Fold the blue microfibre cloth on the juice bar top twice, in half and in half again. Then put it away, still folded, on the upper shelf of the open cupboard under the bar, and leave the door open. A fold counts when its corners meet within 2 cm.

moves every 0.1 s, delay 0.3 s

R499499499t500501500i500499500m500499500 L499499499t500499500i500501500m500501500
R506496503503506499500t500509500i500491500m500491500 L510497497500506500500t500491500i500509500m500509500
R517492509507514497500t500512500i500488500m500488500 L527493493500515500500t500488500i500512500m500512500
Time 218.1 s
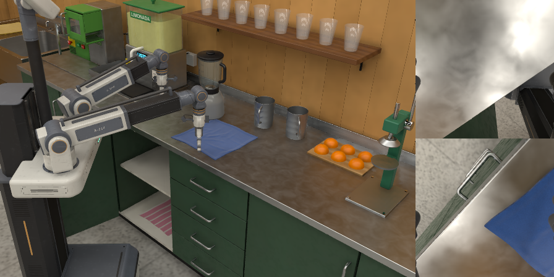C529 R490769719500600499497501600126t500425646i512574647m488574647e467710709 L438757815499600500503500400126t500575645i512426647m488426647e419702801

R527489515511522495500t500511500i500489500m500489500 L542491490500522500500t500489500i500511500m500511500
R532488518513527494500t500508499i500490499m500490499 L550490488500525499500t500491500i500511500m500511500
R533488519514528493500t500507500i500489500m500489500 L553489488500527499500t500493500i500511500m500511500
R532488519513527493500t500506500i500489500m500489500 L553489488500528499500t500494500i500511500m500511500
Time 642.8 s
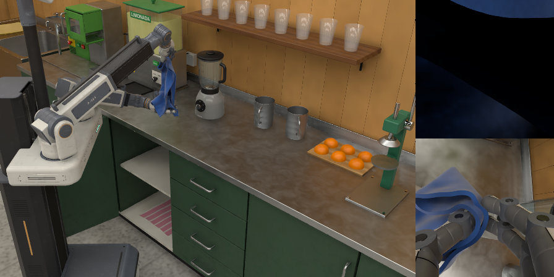C529 R450696805505574568559443558000t500488647i512505646m488503647e431660747 L456762788587500450450500413000t500508647i512495648m488496647e389751801

Rt500511495
hold
hold
hold
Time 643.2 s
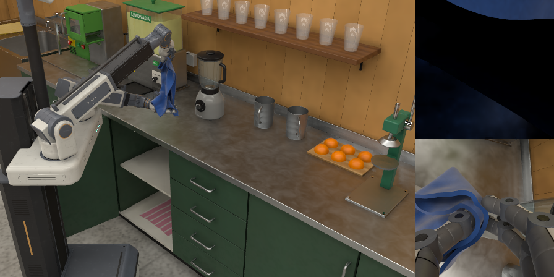C529 R450696805505574568559443558000t500488647i512505647m488503647e431660747 L456762788587500450450500413000t500508647i512495648m488496647e389751801

Rt500512495i500494498 Lm500520490
Rt500519491i500489495m500487494 Lt500484490i500512493m500511493
Rt500526486i500483492m500482490 Lt500507498i500490499m500489499
Ri500483491m500481489 Lt500525499i500474499m500473499
Rm500481490 Lt500532500i500467500m500466500
Lt500526500i500472499m500472500
Li500485499m500485499
Lt500504500m500495500
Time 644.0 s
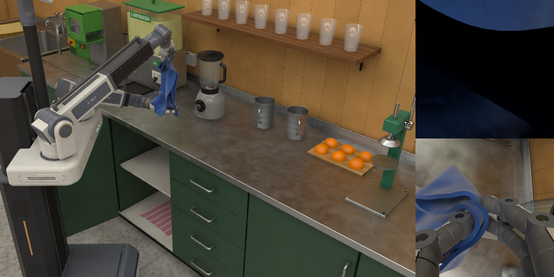C529 R450696805505574568559443558000t500489647i512504646m488503647e431660747 L456762788587500450450500413020t500520646i512482647m488482647e389751801

Li500499500m500499500
R500497498
R500495496501500499500 L499499499
R501492494501499498500 L495500501
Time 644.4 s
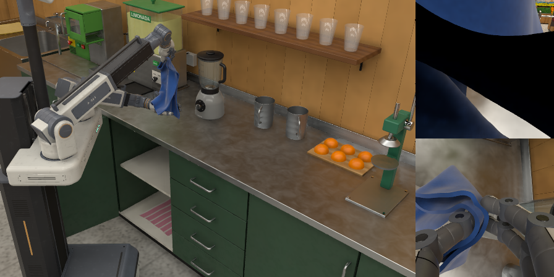C529 R450696805505574568559443558000t500489647i512504646m488503647e431660747 L456762788587500450450500413060t500539645i512462646m488462646e389751801

R501490492 L490500505499500501500
R501488491501499499500 L482501510498500501500
R501486490501499499500 L474502514498500501500
R501485490501499499500 L468503518497500502500
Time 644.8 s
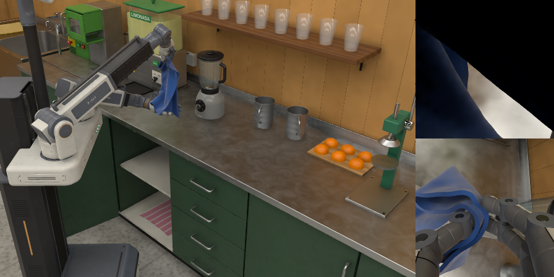C529 R450694804506573568558442558000t500489647i512504646m488503647e431658745 L455762789587500450450500413060t500539646i512462646m488462647e388751802

R502485490501499499500 L465502521497500502500
R502487490501499499500 L465502522497501502500
R501488491501499498500 L466501522497501502500
R500490493502498498500 L468498523497500501500
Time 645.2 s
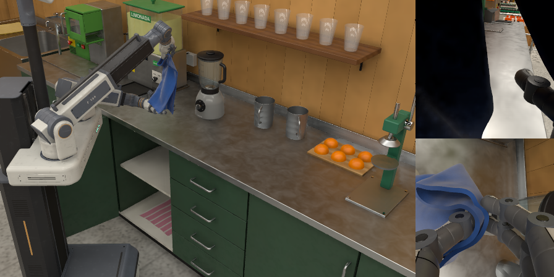C529 R451689801506572569556441558000t500489647i512504646m488503647e431655742 L445763795587500450450496413060t500539646i512462646m488462647e381752806

R500493494 L469495524498499500500
R500496496 L468491526499498500500
Rt500526486 L466487528499497499500
L466484529499497498500
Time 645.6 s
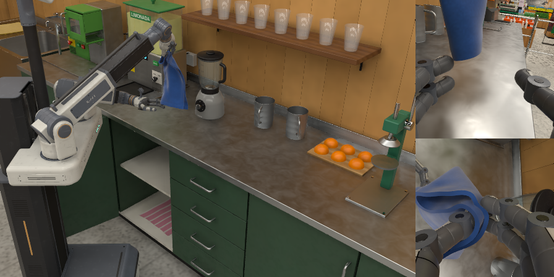C529 R452685798506571570554438557000t500489647i512504646m488503647e432652738 L431764805587500450450491414060t500539646i512462646m488462647e370753814

L468483529499496498500
L471483527499496498500
L475484523500497498500
L481487517500498498500
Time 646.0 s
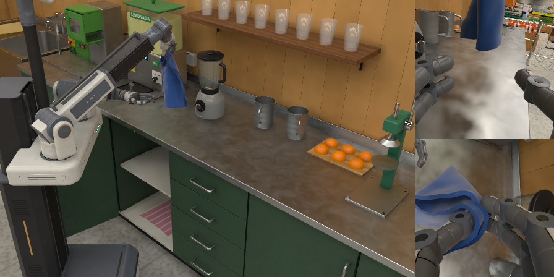C529 R452684797505570571554438557000t500489647i512504646m488503647e432652738 L415759818589498454454490412060t500539646i512462646m488462647e355749825

L487491511500498499500
L493494506
hold
L500498499500500499500
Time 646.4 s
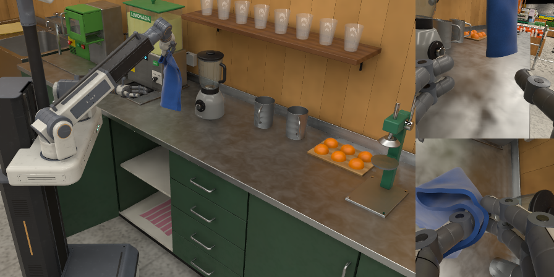C529 R452684797505570571554438557000t500489647i512504646m488503647e432652738 L407753827591496458458490410060t500539646i512462646m488462647e349747830

hold
hold
hold
hold
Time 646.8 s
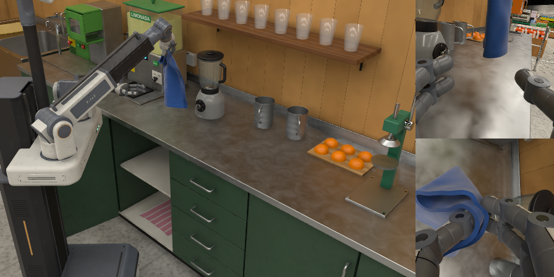C529 R452684797505570571554438557000t500489647i512504646m488503647e432652738 L405752829591495459459491409060t500539646i512462646m488462647e347747831

hold
L499499499
hold
hold
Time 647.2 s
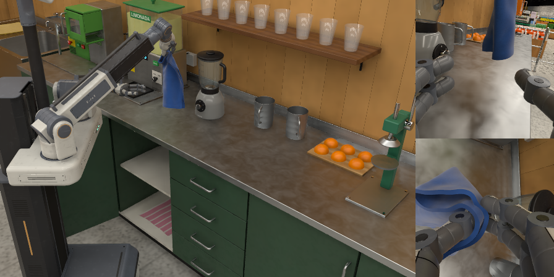C529 R452684797505570571554438557000t500489647i512504646m488503647e432652738 L405752829591495459459491409060t500539646i512462646m488462647e347747831

hold
hold
hold
hold
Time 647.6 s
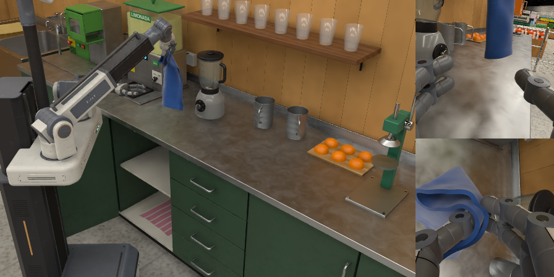C529 R452684797506570571554438557000t500489647i512504646m488503647e432652738 L405752829591495459459491409060t500539646i512462646m488462647e347747831

hold
R496499495498500502500 Lt500508500i500492500m500493500
R492501491495500504500 Lt500516500i500484500m500484500
R485503485494500506500 Lt500522500i500477500m500477500
